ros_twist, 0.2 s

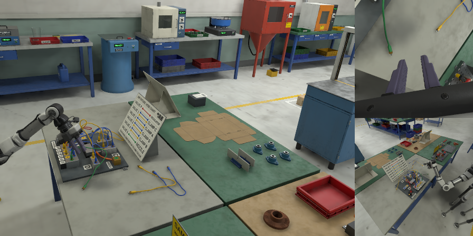R 758 165 204, 44 -31 -85, 76 -37 53, 25. Base. Camera 691 -1183 1003, 35 83 -43, 93 -36 5

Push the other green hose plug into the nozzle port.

twist: {linear: {x: 0.078, y: -0.031, z: -0.036}, angular: {x: -0.52, y: 0.43, z: 0.04}}
gripper: {position: 0.025}
cmd_vel: {linear: {x: 0.000, y: 0.000}, angular: {z: 0.00}}
